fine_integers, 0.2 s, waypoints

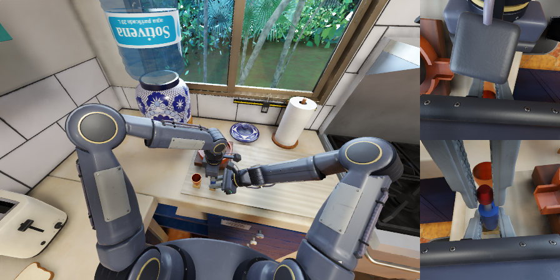R 404 38 55, 7 82 -57, 100 -8 0, 24. L 402 34 120, 0 0 -100, -100 8 0, 17. Base. Camera 54 9 694, 70 8 -71, 12 -99 0
40359,3819,5518,-17235,-15845,-8966,2390,40235,3430,11986,21324,-23059,-30,1667,0,0,0

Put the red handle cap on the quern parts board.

40356,3817,5525,-17235,-15850,-8975,34,40246,3380,12274,21320,-23066,-31,0,-2,-3,0
